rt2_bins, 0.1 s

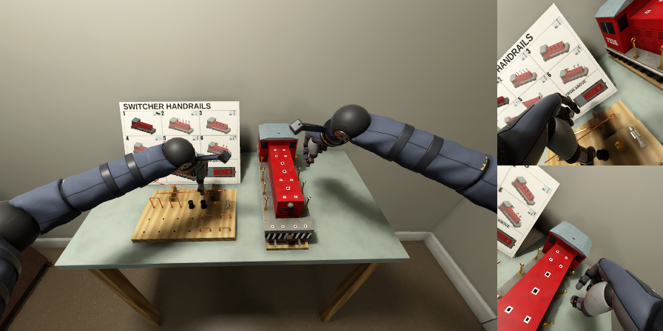R 625 -192 974, 5 5 -100, 100 0 5, 4, tips 15 32 125, 16 60 125, 6 43 74, -10 40 66, -21 39 59. L 618 133 892, 0 0 -100, -100 0 0, 46, tips 15 -4 124, 15 -86 123, 6 -44 74, -10 -40 66, -21 -39 59. Base. Camera 135 -2 1375, 76 -2 -65, -2 -100 0

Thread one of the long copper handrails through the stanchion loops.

0 128 128 128 128 128 128 243 128 128 128 128 128 128 128 128 128 128 128 128 128 128 128 128 128 126 128 128 128 173 129 125 123 129 130 128 128 128 128 128 128 128 128 128 128 128 128 128
